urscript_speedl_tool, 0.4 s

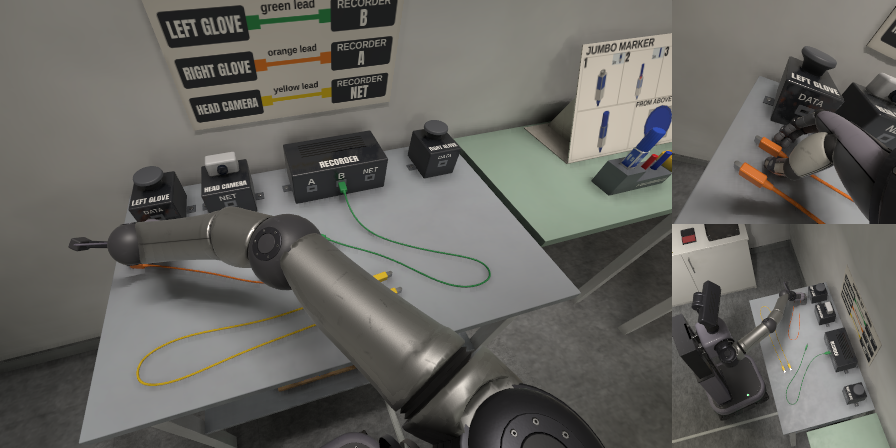R -410 552 398, -45 89 2, 5 0 100, 23, tips 12 21 105, 19 57 105, 5 57 105, -8 34 55. Base. Head -26 50. Camera 569, 0 76 65, 100 0 0

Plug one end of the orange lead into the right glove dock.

speedl(in_tool([0.000, 0.000, 0.000, 0.00, 0.00, 0.00]), a=5)
rq_move(213)
set_thumb([0.002, 0.014, 0.000])
set_index([0.002, -0.010, 0.000])
set_middle([0.000, -0.010, 0.000])
set_ring([0.000, 0.000, 0.000])
set_base([0.000, 0.000, 0.000])
set_head([0.00, 0.00])
